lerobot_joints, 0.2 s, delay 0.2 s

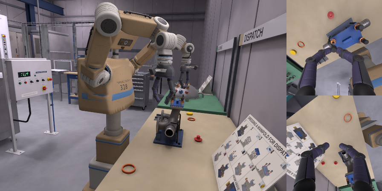R joints 152 29 -138 99 -73 48 -6, 375 -321 352, 0 0 -100, -86 50 0, 26, tips 0 -22 146, 0 21 147. L joints 137 -6 -134 65 -69 61 -147, 445 127 349, 0 0 -100, -50 -87 0, 11, tips 0 13 146, 0 -14 146. Torso joints 567. Base. Camera 477 -1018 523, -25 94 -22, 96 26 4
{"right_j1.pos": 152.1, "right_j2.pos": 29.2, "right_j3.pos": -138.4, "right_j4.pos": 98.9, "right_j5.pos": -73.4, "right_j6.pos": 48.2, "right_j7.pos": -5.9, "right_grip.pos": 21, "right_thumb_x.pos": 0.0, "right_thumb_y.pos": -21.7, "right_thumb_z.pos": 146.1, "right_index_x.pos": 0.0, "right_index_y.pos": 21.2, "right_index_z.pos": 146.5, "left_j1.pos": 137.3, "left_j2.pos": -5.7, "left_j3.pos": -133.7, "left_j4.pos": 64.7, "left_j5.pos": -69.4, "left_j6.pos": 61.5, "left_j7.pos": -147.2, "left_grip.pos": 9, "left_thumb_x.pos": 0.0, "left_thumb_y.pos": 13.3, "left_thumb_z.pos": 145.7, "left_index_x.pos": 0.0, "left_index_y.pos": -14.5, "left_index_z.pos": 146.0, "t1.pos": 567.3, "forward.pos": 0.0, "left.pos": 0.0, "turn_left.pos": 0.0}

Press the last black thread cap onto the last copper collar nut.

{"right_j1.pos": 152.1, "right_j2.pos": 29.2, "right_j3.pos": -138.4, "right_j4.pos": 98.9, "right_j5.pos": -73.4, "right_j6.pos": 48.2, "right_j7.pos": -5.9, "right_grip.pos": 21, "right_thumb_x.pos": 0.0, "right_thumb_y.pos": -22.1, "right_thumb_z.pos": 146.2, "right_index_x.pos": 0.0, "right_index_y.pos": 21.5, "right_index_z.pos": 146.5, "left_j1.pos": 137.3, "left_j2.pos": -4.7, "left_j3.pos": -133.3, "left_j4.pos": 65.7, "left_j5.pos": -69.5, "left_j6.pos": 60.6, "left_j7.pos": -147.1, "left_grip.pos": 0, "left_thumb_x.pos": 0.0, "left_thumb_y.pos": 4.2, "left_thumb_z.pos": 141.9, "left_index_x.pos": 0.0, "left_index_y.pos": -1.0, "left_index_z.pos": 140.2, "t1.pos": 567.3, "forward.pos": 0.0, "left.pos": 0.0, "turn_left.pos": 0.0}
